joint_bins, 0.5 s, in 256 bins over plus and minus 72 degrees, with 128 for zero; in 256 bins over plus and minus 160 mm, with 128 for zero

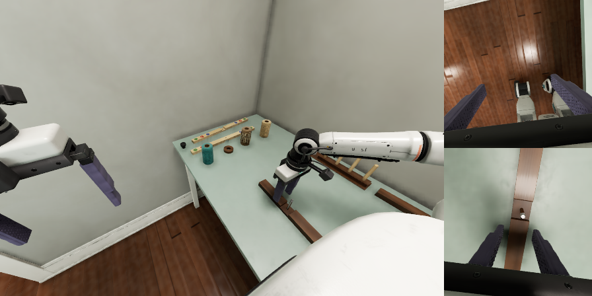R joints 105 91 -124 121 -101 74 32, 317 -417 55, 0 0 -100, 1 100 0, 56. L joints 119 36 -98 107 -65 92 -110, 398 131 297, 0 0 -100, 0 -100 0, 128. Torso joints 345. Base. Head -30 39. Camera 144 -43 565, 67 -39 -63, -50 -87 0

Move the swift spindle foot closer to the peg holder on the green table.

119 122 123 123 123 115 132 113 128 128 128 128 128 128 128 255 128 128 128 128 128 128
